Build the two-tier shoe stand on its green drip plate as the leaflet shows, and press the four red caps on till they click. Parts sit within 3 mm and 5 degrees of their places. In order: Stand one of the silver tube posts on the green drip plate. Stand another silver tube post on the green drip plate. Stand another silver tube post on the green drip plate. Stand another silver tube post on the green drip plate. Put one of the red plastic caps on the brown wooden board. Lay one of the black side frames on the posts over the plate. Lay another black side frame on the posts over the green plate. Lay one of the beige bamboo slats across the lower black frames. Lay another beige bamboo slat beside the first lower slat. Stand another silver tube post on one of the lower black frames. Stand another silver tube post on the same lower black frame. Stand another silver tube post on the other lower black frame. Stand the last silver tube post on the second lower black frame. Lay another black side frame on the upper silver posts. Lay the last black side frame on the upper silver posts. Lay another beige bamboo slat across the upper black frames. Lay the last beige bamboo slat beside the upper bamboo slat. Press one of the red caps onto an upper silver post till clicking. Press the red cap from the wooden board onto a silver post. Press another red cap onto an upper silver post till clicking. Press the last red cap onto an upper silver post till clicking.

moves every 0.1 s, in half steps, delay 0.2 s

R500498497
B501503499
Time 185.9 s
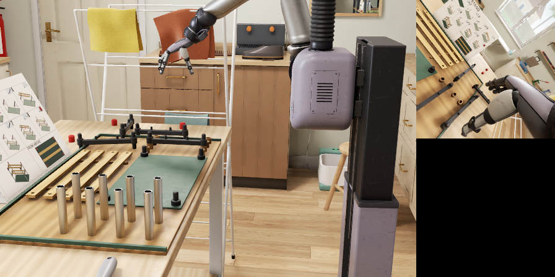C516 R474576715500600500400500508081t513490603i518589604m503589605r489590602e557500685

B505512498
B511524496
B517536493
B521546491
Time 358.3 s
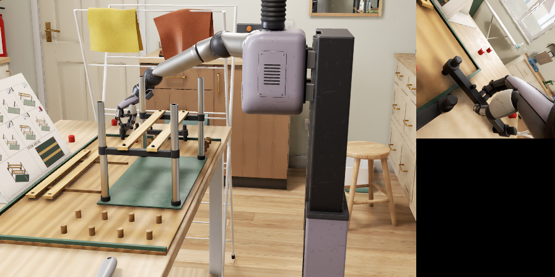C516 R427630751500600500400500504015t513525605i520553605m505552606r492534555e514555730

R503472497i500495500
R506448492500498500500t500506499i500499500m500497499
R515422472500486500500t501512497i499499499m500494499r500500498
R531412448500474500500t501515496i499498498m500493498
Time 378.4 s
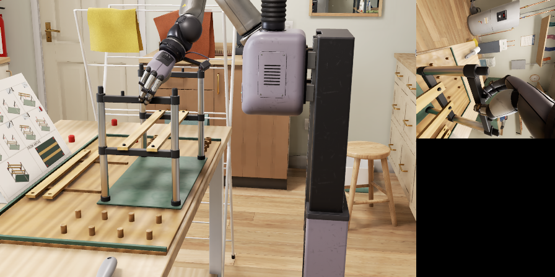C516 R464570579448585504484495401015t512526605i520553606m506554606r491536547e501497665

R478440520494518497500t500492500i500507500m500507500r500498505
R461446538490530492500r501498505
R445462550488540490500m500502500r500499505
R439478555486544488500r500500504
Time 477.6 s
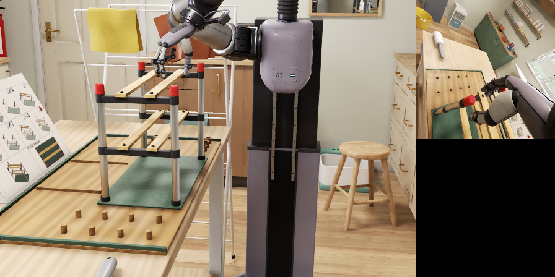C516 R481553580501600500409501459047t513510605i520569605m506569605r492534552e483529660

R521454594e461456568
R519462583r500500501e473454562
R515472564e482464552
R511482539
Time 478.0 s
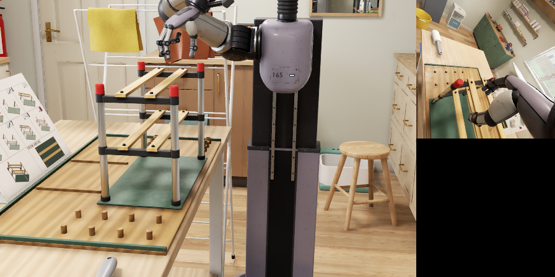C516 R483545594501600499409500459049t513508604i520570605m506570605r492534555e476523670

R506492519
hold
hold
hold
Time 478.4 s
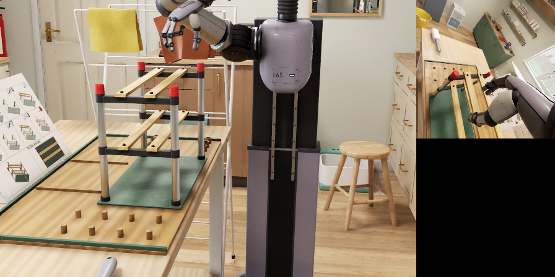C516 R485542601501600499409501459050t513508604i520570605m506570605r492534556e474519677

hold
hold
hold
R503498500
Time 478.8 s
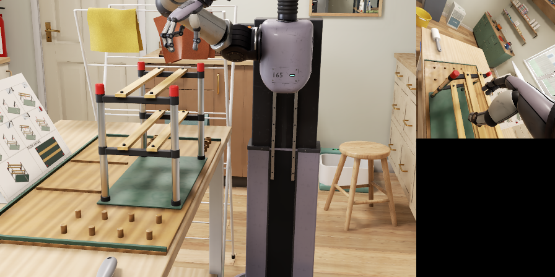C516 R485542601501600500409501459050t513508604i520570605m506570605r492534556e474519677

hold
R503498500
hold
hold
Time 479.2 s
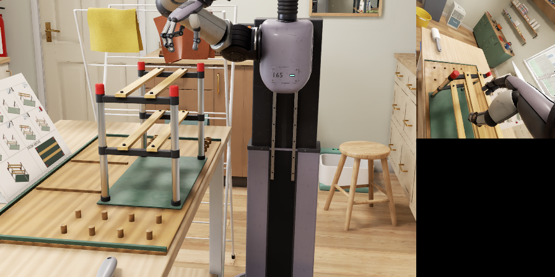C516 R485542601501600500409501459050t513508604i520570605m506570605r492534556e474519677

done
